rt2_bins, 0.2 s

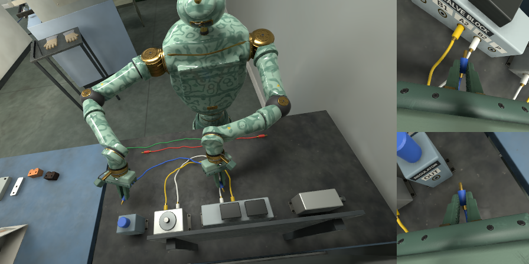R 594 -426 81, 50 -17 -85, -32 -95 0, 14. L 594 -24 81, 51 3 -86, 32 -94 16, 13. Base. Camera 825 -45 809, -56 -5 -83, 9 99 -12

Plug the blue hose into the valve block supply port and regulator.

0 137 141 124 128 128 156 255 137 108 125 124 125 101 255 128 128 128
